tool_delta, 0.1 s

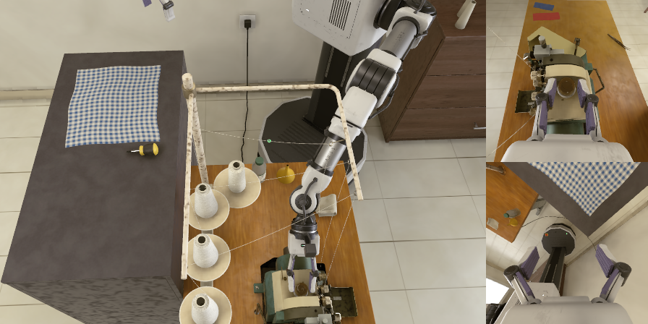R -237 727 937, 7 100 -6, -70 9 71, 96. L 145 1002 253, -2 61 -79, -100 1 3, 38. Camera 1196, 0 85 52, 100 0 0

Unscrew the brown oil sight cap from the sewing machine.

R500500500500500500500 L501498501483499512500
